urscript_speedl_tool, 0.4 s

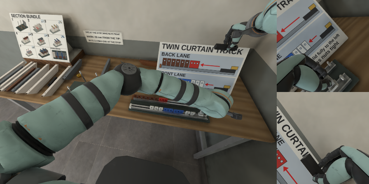R 363 241 430, 13 97 19, 11 -21 97, 11, tips 13 27 105, 18 51 105, 3 51 105. L 302 475 259, 14 98 -10, -30 -5 -95, 0, tips 13 -33 104, 18 -46 105, 4 -45 105. Base. Head 12 46. Camera 551, -2 78 62, 100 2 0

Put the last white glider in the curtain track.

speedl(in_tool([-0.001, 0.000, 0.000, 0.00, 0.00, 0.00]), a=5) # right
rq_move(255) # right
set_thumb([0.000, 0.000, 0.000]) # right
set_index([0.000, 0.000, 0.000]) # right
set_middle([0.000, 0.000, 0.000]) # right
speedl(in_tool([-0.002, -0.002, 0.035, -0.01, -0.01, 0.00]), a=5) # left
rq_move(255) # left
set_thumb([-0.001, 0.002, 0.000]) # left
set_index([0.000, -0.003, 0.001]) # left
set_middle([0.000, 0.000, 0.000]) # left
set_base([0.000, 0.000, 0.000])
set_head([0.00, 0.00])
